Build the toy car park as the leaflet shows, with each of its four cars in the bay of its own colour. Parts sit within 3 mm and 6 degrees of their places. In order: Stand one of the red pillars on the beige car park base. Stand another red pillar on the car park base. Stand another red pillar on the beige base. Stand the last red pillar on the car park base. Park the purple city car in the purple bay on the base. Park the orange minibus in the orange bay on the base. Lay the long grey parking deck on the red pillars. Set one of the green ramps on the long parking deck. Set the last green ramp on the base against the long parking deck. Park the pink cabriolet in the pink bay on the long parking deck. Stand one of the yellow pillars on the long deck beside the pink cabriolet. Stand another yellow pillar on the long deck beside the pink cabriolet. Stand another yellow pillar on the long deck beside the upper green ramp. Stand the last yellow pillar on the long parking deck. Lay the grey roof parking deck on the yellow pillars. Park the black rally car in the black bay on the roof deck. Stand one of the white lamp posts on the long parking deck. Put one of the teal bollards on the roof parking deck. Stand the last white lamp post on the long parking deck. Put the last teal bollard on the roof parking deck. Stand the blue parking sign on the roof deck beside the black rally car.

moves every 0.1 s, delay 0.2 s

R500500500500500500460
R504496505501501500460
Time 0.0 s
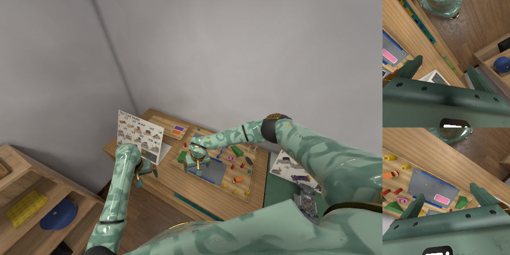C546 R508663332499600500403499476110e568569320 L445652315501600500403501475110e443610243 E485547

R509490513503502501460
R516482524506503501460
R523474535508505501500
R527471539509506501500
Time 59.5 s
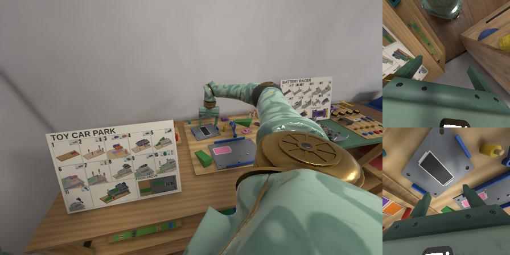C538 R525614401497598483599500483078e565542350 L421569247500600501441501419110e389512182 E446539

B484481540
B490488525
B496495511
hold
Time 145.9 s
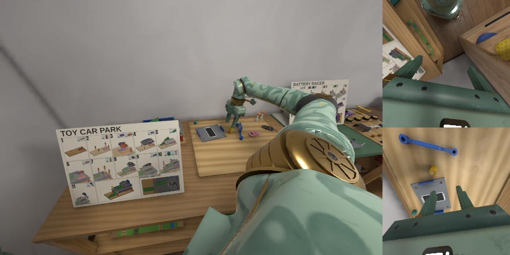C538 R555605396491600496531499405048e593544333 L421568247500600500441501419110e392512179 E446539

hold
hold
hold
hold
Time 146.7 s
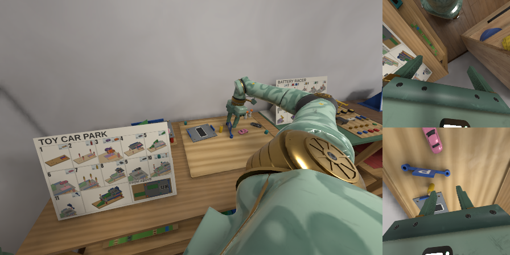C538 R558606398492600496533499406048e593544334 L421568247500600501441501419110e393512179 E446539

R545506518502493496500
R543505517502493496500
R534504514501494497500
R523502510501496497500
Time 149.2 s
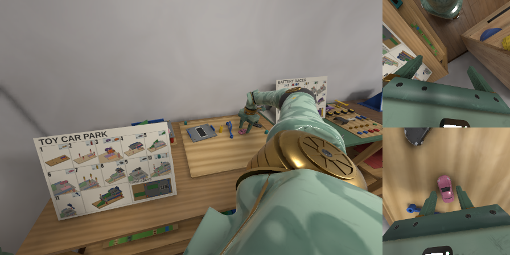C538 R584626409499600500546500411048e583543342 L421568247500600501441501419110e392512179 E446539

R500503500
hold
hold
R500499499501500500460
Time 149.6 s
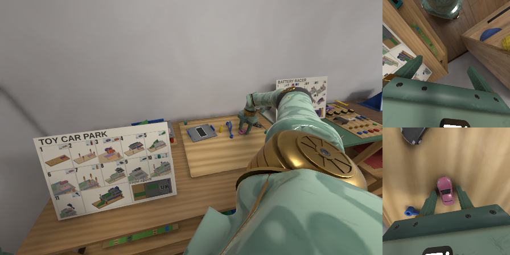C538 R584628409499600500546500411048e582543343 L421568247500600501441501419110e392512179 E446539

R500500499501500500460
R501500500500500500460
R501500500500500500490
R500500500500500500490
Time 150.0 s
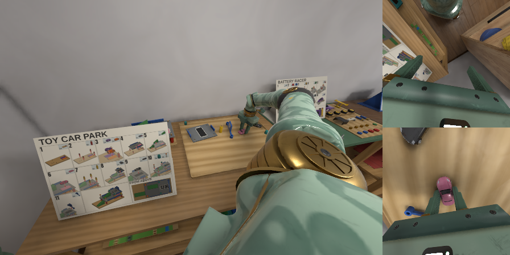C538 R584628409499600501546501411031e582543342 L421568247500600501441501419110e392512179 E446539

R500500500500500500490
hold
hold
hold
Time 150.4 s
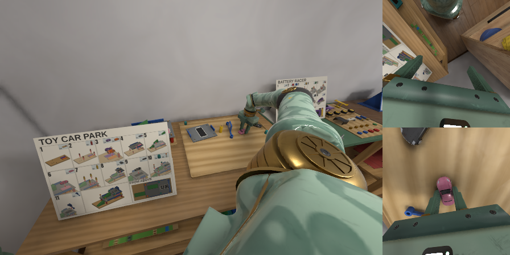C538 R584628409499600501546501411031e582543343 L421568247500600501441501419110e392512179 E446539

hold
R500488499
R499474500
R495458500
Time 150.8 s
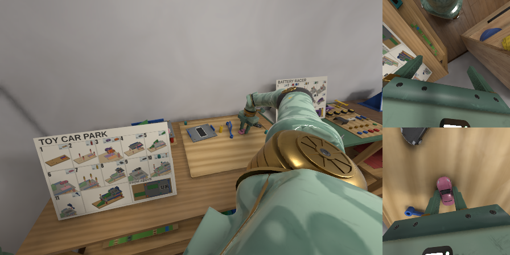C538 R584628409499600500546501411031e582543342 L421568247500600501441501419110e392512179 E446539

R487450500
R468461501500502500500
R449479502499503500500
R439492502499503499500
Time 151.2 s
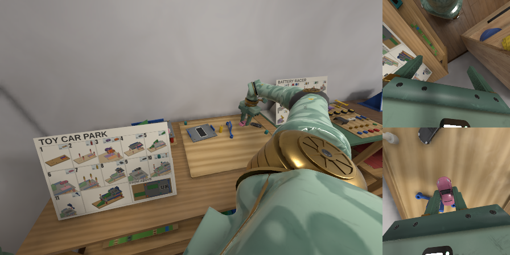C538 R580610409499600501546502411031e589542337 L421568247500600501441501419110e392512179 E446539

R437497500499503499500
R438498498500503500500
R438497497500503501500
R437498496500503501500
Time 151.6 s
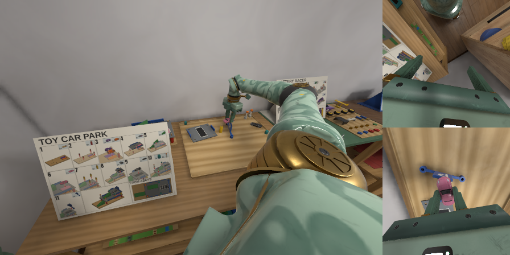C538 R554607409500600500541500409031e583540342 L421568247500600501441501419110e393512179 E446539

R437498495
R438498493500502500500
R438498491500503500500
R439498489501503501500
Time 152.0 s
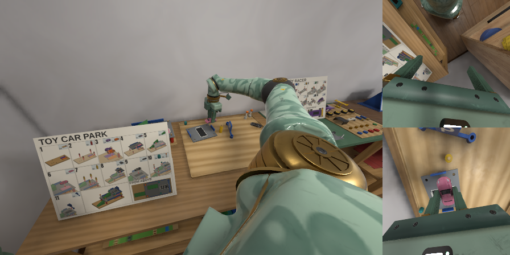C538 R527606407500600499538500407031e571538349 L421568247500600501441501419110e393512179 E446539

R439498488501503501500
R440498486500503500500
R439498485500503500500
R440498483
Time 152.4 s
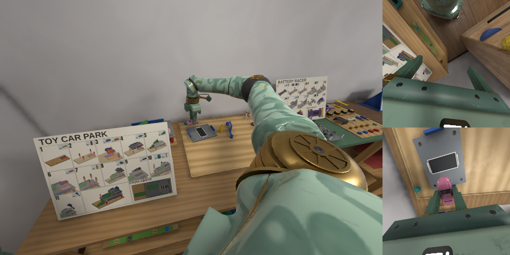C538 R500605403500600500533500406031e555538354 L421568247500600501441501419110e392512179 E446539

R441499482500502501500
R443499482500503501500
R447501483501503500500
R461505487501502500500
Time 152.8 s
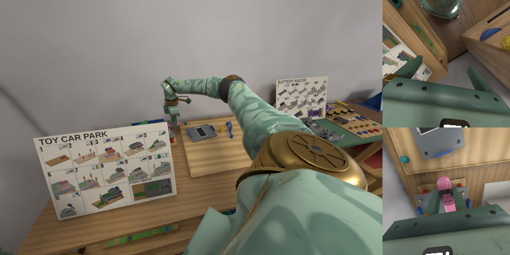C538 R470605394500600499529499404031e531539356 L421568247500600501441501419110e393512179 E446539

R476508491
R490505496
hold
hold
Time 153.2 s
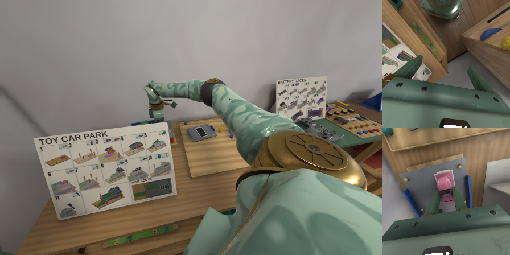C538 R458607390500600500527500404031e521540354 L421568247500600501441501419110e393512179 E446539

hold
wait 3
R501499501
hold
hold
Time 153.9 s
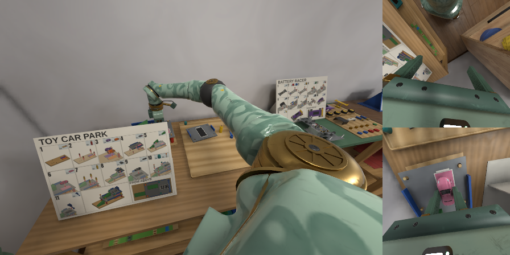C538 R458607390500600500527500404031e520541354 L421568247500600501441501419110e393512179 E446539

hold
R500501499
R500503498
R500504498
R501504498
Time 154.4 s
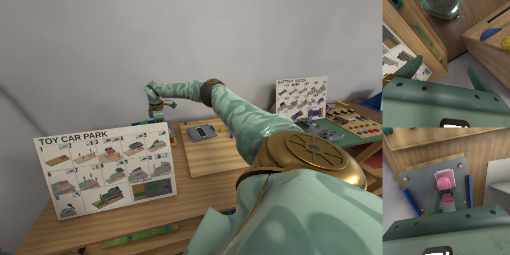C538 R458608390500600500527500404031e520541354 L421568247500600501441501419110e393512179 E446539

R501505498e500499500
R500505499
R500504499
R500504499
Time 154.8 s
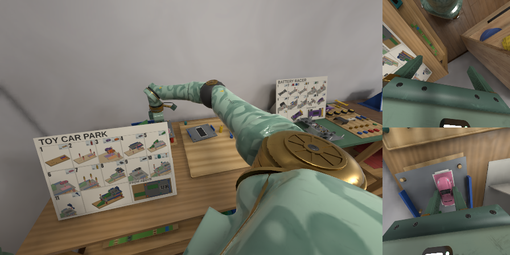C538 R458610390500600500527500404031e520541354 L421568247500600501441501419110e393512179 E446539

R500503500
R501499500
hold
hold
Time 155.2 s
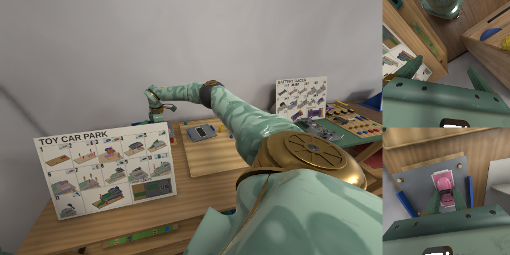C538 R458611390500600500527500404031e520542354 L421569247500600501441501419110e392512180 E446539

hold
hold
hold
R501500500500500500510
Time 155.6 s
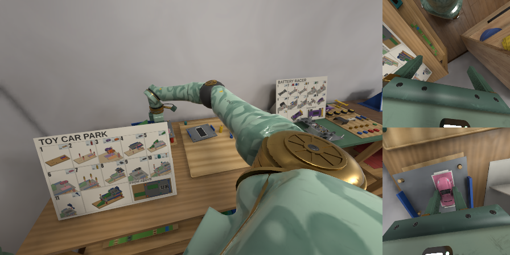C538 R458611390500600500527500404031e520542354 L421569247500600501441501419110e393512179 E446539

R501499500500500500509
hold
hold
R501496500
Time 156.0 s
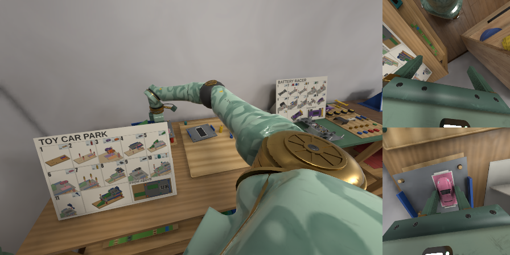C538 R459611390500600500527500404040e520542354 L421569247500600501441501419110e393512179 E446539

R503487500
R511479501500502500500
R529480505500507500500
R545486508500510500496
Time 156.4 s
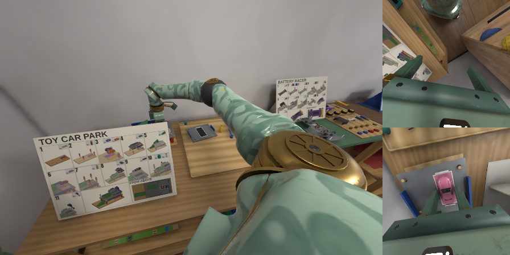C538 R460608390500600500527500404040e521540354 L421569247500600501441501419110e393512179 E446539

R553495510500512500500
R550500509500511500500
R538502506500508500500
R524501503499505500500
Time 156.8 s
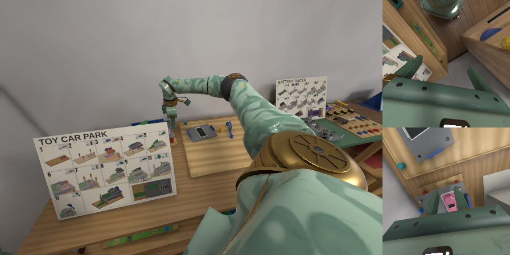C538 R478603393500600500512500401036e537537356 L421568247500600501441501419110e392512179 E446539

R511500501
R503500500
hold
hold
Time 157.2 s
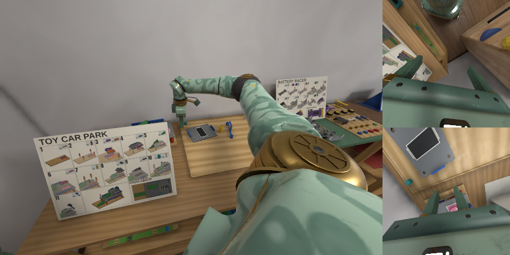C538 R487604395500600500506500400036e547537355 L421569247500600501441501419110e392512179 E446539

hold
hold
hold
R499499500
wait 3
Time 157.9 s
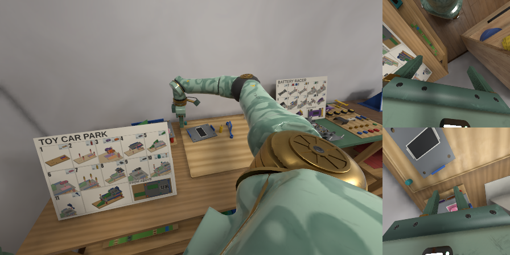C538 R487604395500600500506500400036e547537356 L421568247500600501441501419110e392512179 E446539

B502503495
B506509483
R500500499 B510517467
B515525453
B519530442
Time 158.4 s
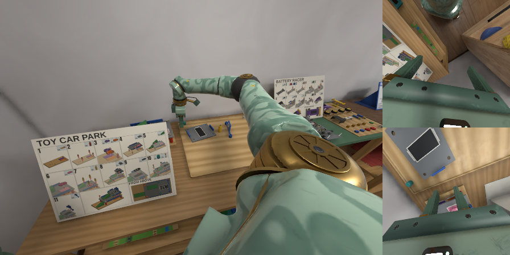C538 R487604395500600500506500400036e546537356 L421568247500600501441501419110e392512179 E446539

B522534435
R500500500500501500500 B524536431
B524536430
B522535433
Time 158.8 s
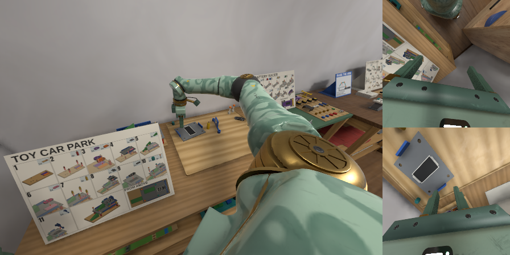C538 R487604395500600500506500400036e547537356 L421568247500600501441501419110e392512179 E446539

B520531441
B516525452
B511518466
B506510481
